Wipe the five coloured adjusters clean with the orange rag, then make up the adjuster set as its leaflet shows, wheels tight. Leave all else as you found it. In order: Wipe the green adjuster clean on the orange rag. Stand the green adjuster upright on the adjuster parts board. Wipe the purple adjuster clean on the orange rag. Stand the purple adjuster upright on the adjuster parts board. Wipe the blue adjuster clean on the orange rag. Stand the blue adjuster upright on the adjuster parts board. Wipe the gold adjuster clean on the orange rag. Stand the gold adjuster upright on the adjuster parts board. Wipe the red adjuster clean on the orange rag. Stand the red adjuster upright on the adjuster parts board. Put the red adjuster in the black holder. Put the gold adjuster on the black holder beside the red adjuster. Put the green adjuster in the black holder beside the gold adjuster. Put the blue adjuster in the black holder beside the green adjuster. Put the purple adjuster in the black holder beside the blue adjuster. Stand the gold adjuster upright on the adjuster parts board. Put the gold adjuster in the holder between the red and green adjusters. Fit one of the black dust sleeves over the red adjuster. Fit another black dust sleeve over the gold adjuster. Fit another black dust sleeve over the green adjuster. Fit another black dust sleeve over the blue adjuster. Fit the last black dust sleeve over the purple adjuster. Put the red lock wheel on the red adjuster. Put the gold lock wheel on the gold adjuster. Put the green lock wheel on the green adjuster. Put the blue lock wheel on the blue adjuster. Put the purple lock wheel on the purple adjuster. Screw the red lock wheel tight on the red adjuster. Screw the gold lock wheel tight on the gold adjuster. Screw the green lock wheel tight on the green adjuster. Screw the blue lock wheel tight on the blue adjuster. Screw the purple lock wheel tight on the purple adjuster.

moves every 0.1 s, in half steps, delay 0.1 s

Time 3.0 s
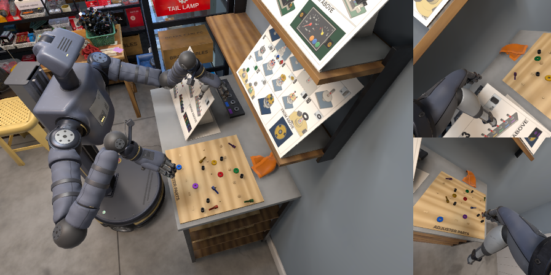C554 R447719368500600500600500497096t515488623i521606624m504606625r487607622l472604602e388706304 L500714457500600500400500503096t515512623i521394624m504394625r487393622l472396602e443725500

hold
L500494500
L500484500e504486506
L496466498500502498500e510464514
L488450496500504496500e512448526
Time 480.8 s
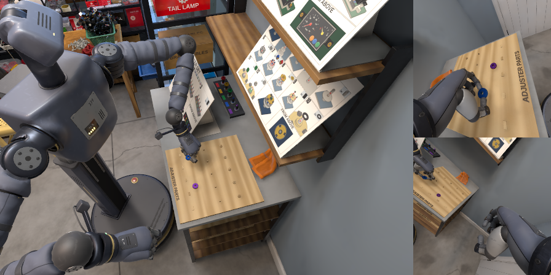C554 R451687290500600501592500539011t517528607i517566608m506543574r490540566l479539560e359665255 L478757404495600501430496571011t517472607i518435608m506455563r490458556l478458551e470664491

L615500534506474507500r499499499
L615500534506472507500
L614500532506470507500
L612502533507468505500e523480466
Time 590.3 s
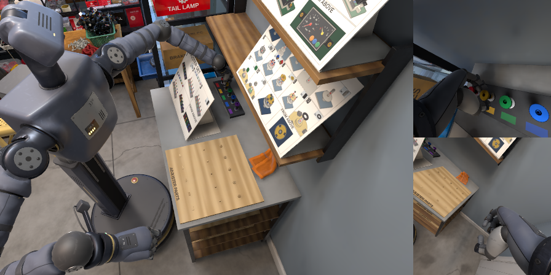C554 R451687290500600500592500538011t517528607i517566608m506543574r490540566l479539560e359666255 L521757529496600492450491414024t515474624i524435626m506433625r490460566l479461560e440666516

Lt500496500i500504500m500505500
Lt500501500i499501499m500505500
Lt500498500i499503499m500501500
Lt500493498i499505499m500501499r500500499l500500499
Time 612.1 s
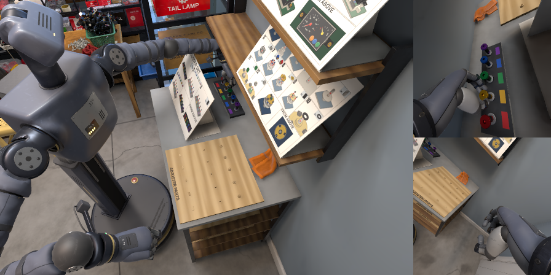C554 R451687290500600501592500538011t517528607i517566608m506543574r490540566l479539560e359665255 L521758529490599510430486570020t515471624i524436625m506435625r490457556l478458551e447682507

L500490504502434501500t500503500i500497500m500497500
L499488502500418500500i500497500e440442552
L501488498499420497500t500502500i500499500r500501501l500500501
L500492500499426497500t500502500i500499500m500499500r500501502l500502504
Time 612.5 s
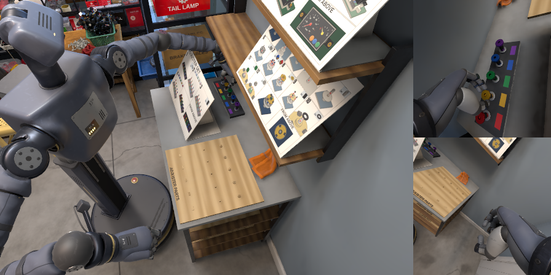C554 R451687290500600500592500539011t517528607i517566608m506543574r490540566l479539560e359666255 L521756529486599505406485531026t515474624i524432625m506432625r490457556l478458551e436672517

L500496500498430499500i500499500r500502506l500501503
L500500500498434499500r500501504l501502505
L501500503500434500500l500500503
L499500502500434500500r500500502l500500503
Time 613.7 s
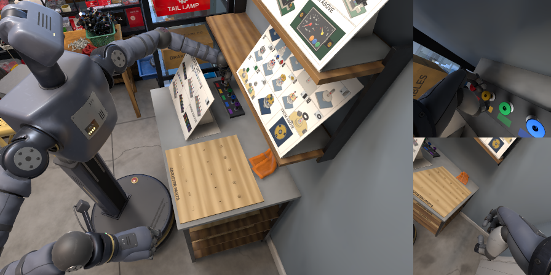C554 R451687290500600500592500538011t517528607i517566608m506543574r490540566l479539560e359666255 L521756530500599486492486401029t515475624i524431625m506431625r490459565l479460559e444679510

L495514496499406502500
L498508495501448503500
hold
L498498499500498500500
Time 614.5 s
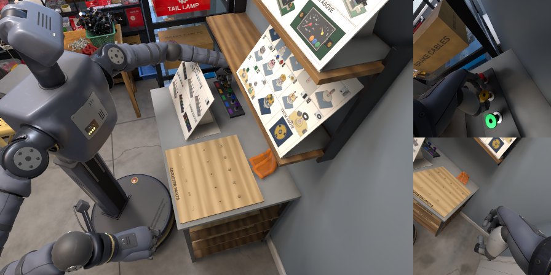C554 R451687290500600500592500538011t517528607i517566608m506543574r490540566l479539560e359666255 L521758530506599488544486411029t515475624i524431625m506431625r490460566l479461560e452684503

L502500501500552500500
L504498501500590500500t501497499i499500500m500502499
L502498501500608500500t501488497i499504499m500506498r500499498l500499498
L502498501498610499500t502479493i498509498m500510496r500500497l501500497
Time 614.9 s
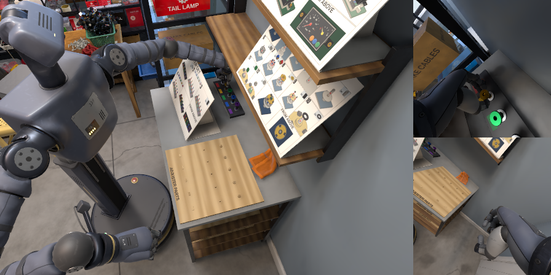C554 R451687290500600501592500539011t517528607i517566608m506543574r490540566l479539560e359666255 L521758530500599486500486401022t515471624i524434625m506435625r490460566l479461560e443678511

L503498499498612499500t501479492i499510497m500511495l501499497
L503498497500610500500t501480493i499511497r500500497l501499497
L503498497500600500500t501483495i499510497m499511496r500500497
L501498496498588499500t501484495m499510496l500500498
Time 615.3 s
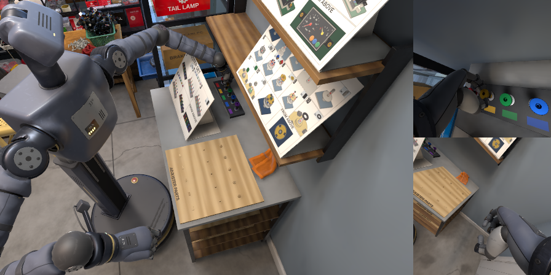C554 R451687290500600501592500539011t517528607i517566608m506543574r490540566l479539560e359666255 L521758529489599491429486431018t515469623i524435625m506436625r491460562l479460556e436669517

L501498498499576497500t501485496i498508498m500509497r500500497l500500498
L503498499499568497500t500487496i498507498m500507498l500500498
L503498499498564499500t500489497i499506499m500506498r499499497l500499498
L501500498500564500500t500490497i499505499m500505498l500499498
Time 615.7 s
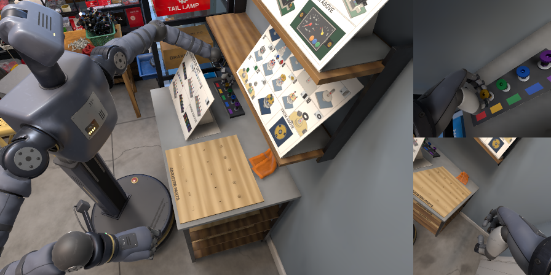C554 R451687290500600501592500538011t517528607i517566608m506543574r490540566l479539560e359666255 L521758529486599497403486479019t515469624i524435625m506436625r491460559l479460553e435669518

L501500498501566498500t500491498
L499500497500572500500t500492498i499504499m500504499r500499499l500499498
L498500499500578500500t500493498
L498500499500582500500r500499499
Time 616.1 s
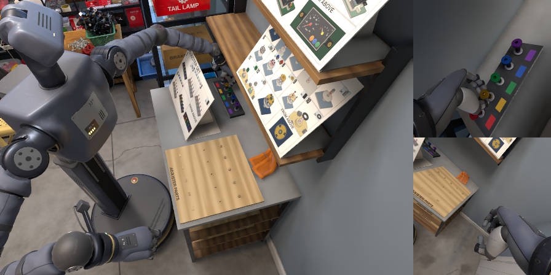C554 R451687290500600501592500538011t517528607i517566608m506543574r490540566l479539560e359666255 L521758529486599504405486528020t515470624i524434625m506436625r490459557l478458551e437676515

L498500499500584500500t500493498r500498499
L500500496500566500500t500494498i499503499
L500500496500534500500
Lt499494499m501503499l500500501
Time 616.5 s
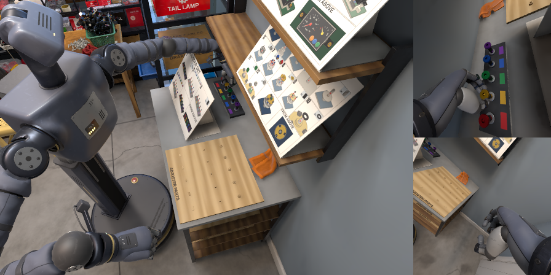C554 R451687290500600500592500538011t517528607i517566608m506543574r490540566l479539560e359666255 L521758529491599509430487571020t515470624i523435625m506436625r490457556l478458550e448682506

Lr500500501
Lt500492498i500503499
hold
Lt500494499i500502500r500500499
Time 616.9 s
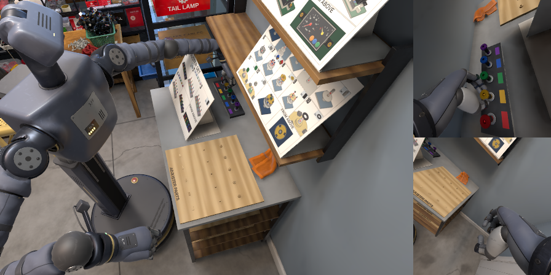C554 R451687290500600500592500539011t517528607i517566608m506543574r490540566l479539560e359666255 L521758529491599510432486572020t514470624i524435625m507436625r490457557l478458551e448682506

L500500500500494500500t500498500i500501500m500501500
L500500500500486500500t500501500i499500500m500499500r500500499
L499496504502458501500t500502500i499498500m500498500r500500501
L500490504502430501500t500503500i499497500m500497500
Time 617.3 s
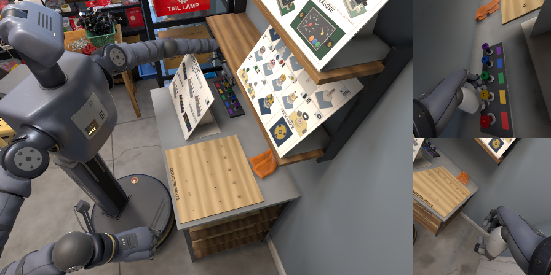C554 R451687290500600501592500538011t517528607i517566608m506543574r490540566l479539560e359666255 L521758529490599509426486566022t514472624i524434625m507435626r490457556l478458551e443681510

L500486500500418500500t500503500i500497500m500497500
L501488498499422497500t500503500m500497500r500501501l500501501
L501494498499426497500i501500500r500500503l501502503
L500498500498430499500t501501500r500502506l501503504
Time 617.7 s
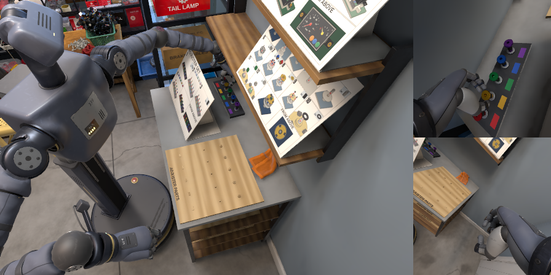C554 R451687290500600501592500539011t517528607i517566608m506543574r490540566l479539560e359666255 L521755529486599503402486515029t514475624i523431625m507431626r490458557l478459552e434671518

L501500503498434499500r500501504l500501504
L501500503500434500500i500499500r499500503l500500503
L499498502500432500500i500499500r500500502l500500503
L499500502500428500500r500500502
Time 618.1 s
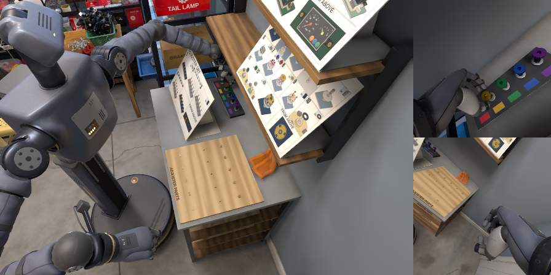C554 R451687290500600500592500538011t517528607i517566608m506543574r490540566l479539560e359666255 L521756529486599496406486468030t515476624i524431625m507431626r490458563l478460557e434667519

L499500502500422500500r500500502
L500500500500410500500r500500502l501500501e516524487
L499498502500398500500r500501501l501500501
L499502502500390500500r500501501
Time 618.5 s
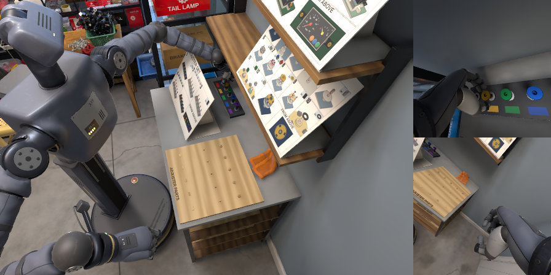C554 R451687290500600500592500538011t517528607i517566608m506543574r490540566l479539560e359665255 L521755529492599488442486420030t515476624i524431625m507431626r490459565l479461559e437672516

L497508503500388500500
L496512500500388500500
L494514498499390502500
L496512494499418502500
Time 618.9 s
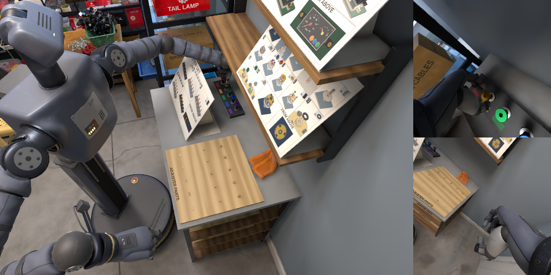C554 R451687290500600500592500538011t517528607i517566608m506543574r490540566l479539560e359665255 L521757530504599486518486403030t515476624i524431625m507431626r490459566l479461559e448684506

L498506495499460502500
hold
hold
hold
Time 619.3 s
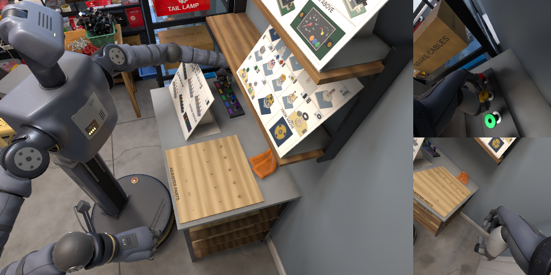C554 R451687290500600500592500538011t517528607i517566608m506543574r490540566l479539560e359665255 L521758530506599487544486411030t515476624i524431625m507431626r490459566l479461559e451685502

hold
hold
hold
hold
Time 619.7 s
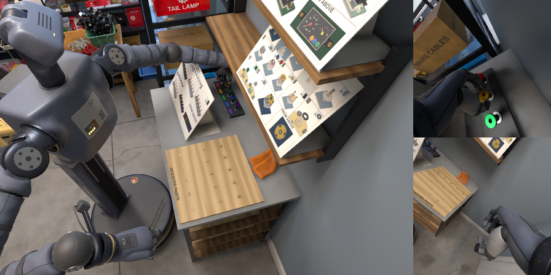C554 R451687290500600501592500538011t517528607i517566608m506543574r490540566l479539560e359666255 L521758530506599487544486411030t515476624i524431625m507431626r490459566l479461559e451685502

L500500500500504500500t500496500i500504500m500505500
L502500501500514500500t500495500
L501500503500550500500i500505500e470480534
L501500503500588500500t500496499i499502500m500503499
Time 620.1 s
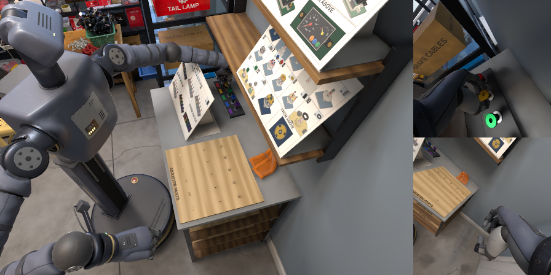C554 R451687290500600501592500538011t517528607i517566608m506543574r490540566l479539560e359665255 L522758530504599486529486405023t515472625i524434625m507434626r490459566l479461559e449684505

L500500500500608500500t501490498i499504499m499505498r500500498l500500498
L501500498500612500500t501484495i499506498m499508497r500500497
L503500497500612500500i499507498l501500497
L503498497498610499500i499508498m500508497r500500497
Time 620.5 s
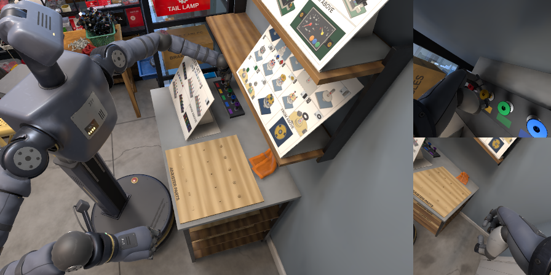C554 R451687290500600501592500539011t517528607i517566608m506543574r490540566l479539560e359665255 L521758530493599488452486413019t516469624i524435625m506436625r490459563l479461557e438674515

L503498497498598499500t500488497i499507498r500500497l501499498
L501498498499588497500t500489497m500507497l500500498
L501498498499578497500t500490497r500500497l500500498
L500498500501570498500t500490497i499505498m500505498l500500498
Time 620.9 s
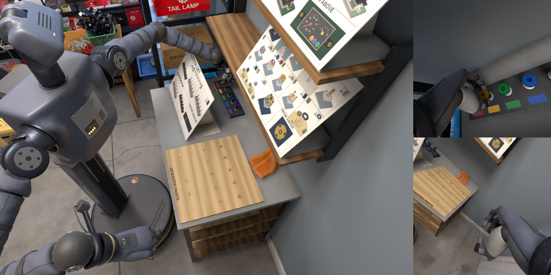C554 R451687290500600501592500538011t517528607i517566608m506543574r490540566l479539560e359665255 L521758529487599495409486462019t515470624i524435625m506436625r490460560l479461555e435669518

L501498498500564500500t499491498i499505499m500505499r500499497l500499498
L501500498500564500500l500499498
L501500496500566500500r500499498
L499500497500570500500t500491498i500504499l500499499
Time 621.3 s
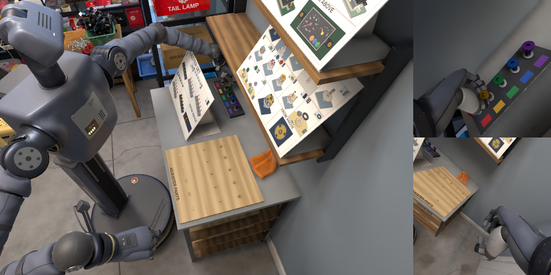C554 R451687290500600501592500538011t517528607i517566608m506543574r490540566l479539560e359665255 L521758529486599501401486508019t515470624i523436625m506436626r490459557l479460552e435672517

L499500497500576500500t500493498i500503499m500504498r499499499l500499499
L498500499500582500500t500494499m500503499
L500500500500584500500t500495499i499502500r500499500l500500501
L499500497500568500500t500496499r500500501
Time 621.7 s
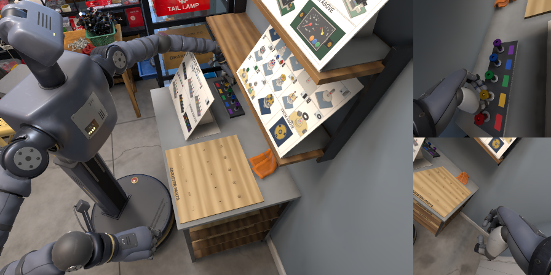C554 R451687290500600500592500538011t517528607i517566608m506543574r490540566l479539560e359665255 L521758529489599508421486560020t514471624i524435625m506436626r490458557l478459551e443682509

L498500495500536500500m500503499r500500502l501501502
Lt500496499i500501499m500502499
Lt500497499r500501502l501501502
Lr500501502
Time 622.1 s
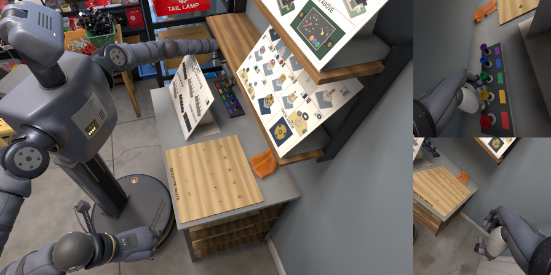C554 R451687290500600500592500539011t517528607i517566608m506543574r490540566l479539560e359665255 L521758529491599510432486572021t514471624i524435625m506436626r490458559l479460554e448683506

Lt500495499i500502500l500500502
Lt500493499i500503500m500504499l500500501
L502500501500494500500t500497500i500501500m500501500l500500499
L502500501500488500500t500501500i500499500m500499500r500500499l500500499
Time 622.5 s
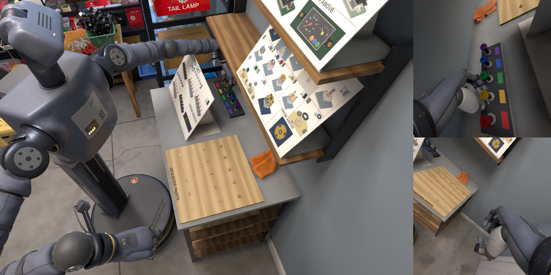C554 R451687290500600501592500538011t517528607i517566608m506543574r490540566l479539560e359665255 L521758529490599510431486571020t514471625i524436625m506436626r490459560l478460555e448683506

L500496504502462501500t500502500i500497500m500498500
L500492504502432501500t500504500i500496500m500497500
L499488502500420500500m500497500
L499488497499422497500i500499500m500497500r500500502l501500501
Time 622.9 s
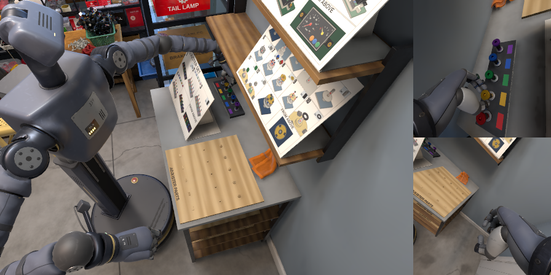C554 R451687290500600501592500539011t517528607i517566608m506543574r490540566l479539560e359665255 L521757530486599506408485537027t514475625i524432625m506432626r490459560l478460554e437678514

L501490498499426497500r500500504l501501503
L502496501498430499500r500501504l501502503
L501498503498432499500t501500500i500499500r500501503l500501503
L499500502500432500500r500500502
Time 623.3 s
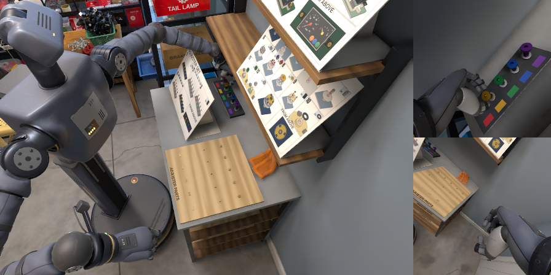C554 R451687290500600501592500538011t517528607i517566608m506543574r490540566l479539560e359665255 L521756529486599498402486487029t514475625i524432625m506431626r490460564l479462557e434669519

L499500502500432500500r500500502
L499500502500428500500l500500501
L499500502500422500500l500500501
L499500502500410500500
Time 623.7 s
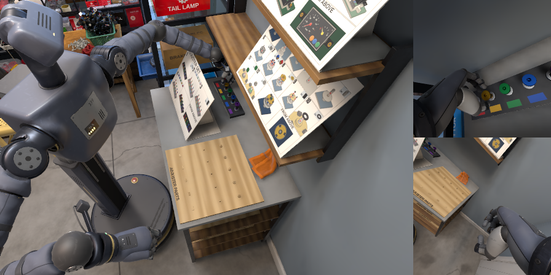C554 R451687290500600500592500538011t517528607i517566608m506543574r490540566l479539560e359665255 L521756529488599491422486439030t515475625i524431625m506431626r490460566l478461559e435669518

L499500502500398500500
L499502502500392500500
L497506501500390500500
L496510500500388500500
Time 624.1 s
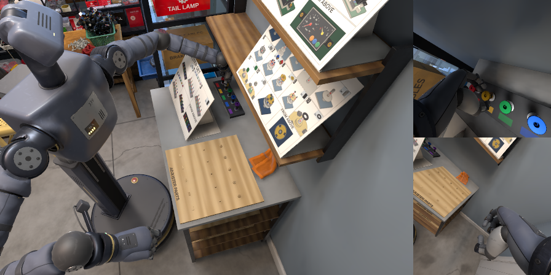C554 R451687290500600500592500538011t517528607i517566608m506543574r490540566l479539560e359665255 L521756530499599486486486402030t515475625i524431625m506431626r490460566l478461559e441680512

L496514499499388502500
L497512497499414502500
L496508494501456503500
hold
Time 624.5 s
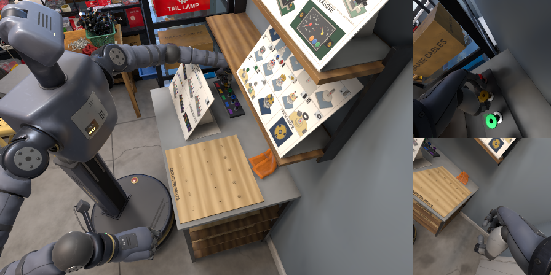C554 R451687290500600500592500538011t517528607i517566608m506543574r490540566l479539560e359665255 L521758530506599488543486411030t515475625i524431625m506431626r490460566l478461559e451687501

hold
hold
L501500498498504499500t500495500i500505500m500505500
L503500499498514499500
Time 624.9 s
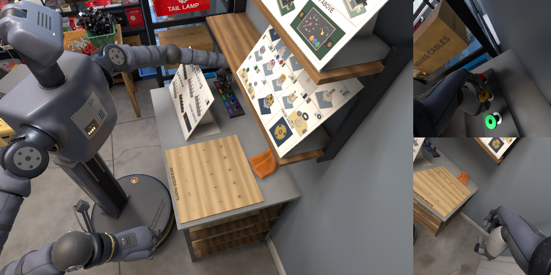C554 R451687290500600500592500538011t517528607i517566608m506543574r490540566l479539560e359665255 L521758530506599487543486411028t515474625i524432625m506432626r490460566l478461559e451687501

L503500503500550500500t500498500i500502500m500502500
L503500503500588500500t500493498i499503499m500503498
L500498500500608500500t501486496i499505498m500506497r500500497l501499498
L501498498500612500500t501484495i499507498m500507497
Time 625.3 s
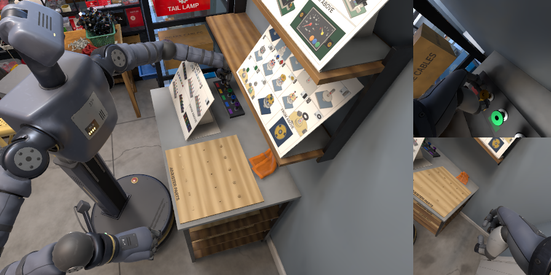C554 R451687290500600501592500539011t517528607i517566608m506543574r490540566l479539560e359665255 L521758530498599486491486401020t516470624i524435625m506435625r490460565l478461559e442683510

L503498497500612500500i499507498m500507498r500500497l501499497
L503498497498608499500i499508498m500508497r500500497
L504498495498598499500l500500498
L503498497499588497500r500500497l500500498
